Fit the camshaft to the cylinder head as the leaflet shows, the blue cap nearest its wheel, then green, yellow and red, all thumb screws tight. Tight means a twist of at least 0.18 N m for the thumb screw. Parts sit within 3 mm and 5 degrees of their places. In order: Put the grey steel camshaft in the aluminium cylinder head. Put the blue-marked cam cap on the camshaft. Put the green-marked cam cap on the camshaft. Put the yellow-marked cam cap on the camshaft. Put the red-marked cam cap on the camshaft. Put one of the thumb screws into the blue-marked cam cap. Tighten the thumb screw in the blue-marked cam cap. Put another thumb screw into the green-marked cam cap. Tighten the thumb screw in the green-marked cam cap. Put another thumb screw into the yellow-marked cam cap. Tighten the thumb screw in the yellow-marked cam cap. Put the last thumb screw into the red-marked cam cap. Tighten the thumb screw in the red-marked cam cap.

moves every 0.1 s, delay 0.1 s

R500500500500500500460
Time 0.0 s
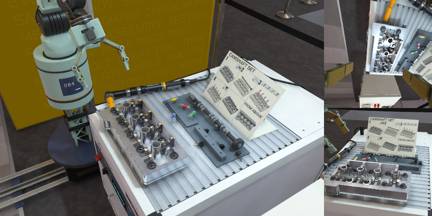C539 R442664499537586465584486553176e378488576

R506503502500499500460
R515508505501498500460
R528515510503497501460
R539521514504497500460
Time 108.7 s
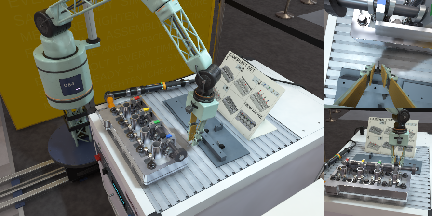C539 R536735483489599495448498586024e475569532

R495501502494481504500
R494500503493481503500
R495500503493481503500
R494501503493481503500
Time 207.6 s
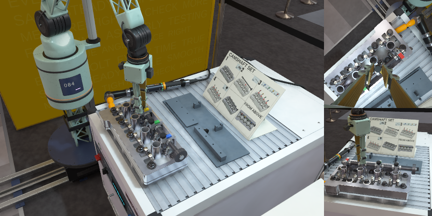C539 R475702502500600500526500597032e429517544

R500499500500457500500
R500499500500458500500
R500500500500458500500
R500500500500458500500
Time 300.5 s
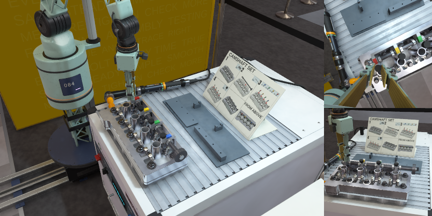C539 R462701524500600500484500401024e424509555

R500500500500542500500
R500500500500543500500
R500500500500543500500
R500500500500542500500
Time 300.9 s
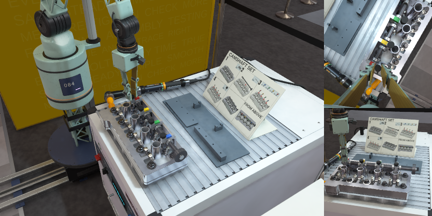C539 R462701524500600500430500429024e424509555

R500500500500542500500
R500501500500542500500
R500501500500543500500
R500501500500543500500
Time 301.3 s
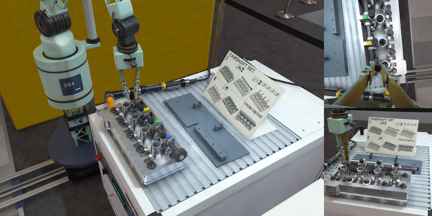C539 R462701524500600500403500474024e424509555

R500502500500542500500
R500502500500542500500
R500503500500543500500
R500503500500543500500
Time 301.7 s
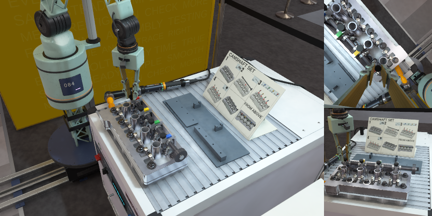C539 R462701524500600500409500541024e424509555

R500503500500542500500
R500504500500542500500
R500504500500543500500
R500504500500543500500
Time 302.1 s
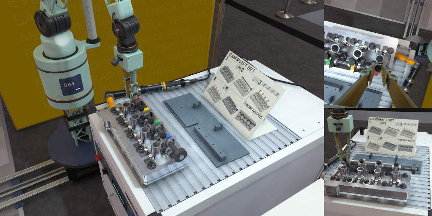C539 R462701524500600500449500586024e424509555

R500504500500542500500
R500504500500542500500
R500504500500543500500
R500504500500543500500
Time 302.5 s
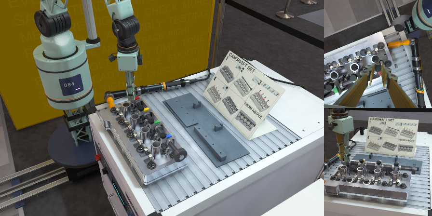C539 R462701524500600500508500600024e424509555

R500504500500536500500
R500504500500520500500
hold
R500504500500501500500
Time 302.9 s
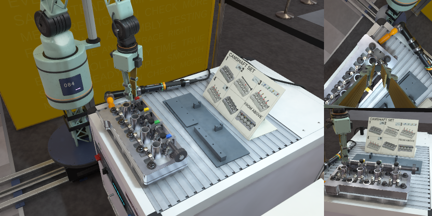C539 R462701524500600500547500588024e424509555

hold
hold
R500504500500499500510
R500504500500499500507
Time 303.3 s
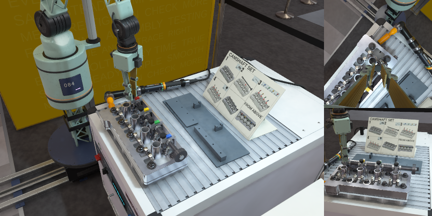C539 R462701524500600500548500588024e424509555

hold
hold
R500499500500493500500
R500499500500478500500
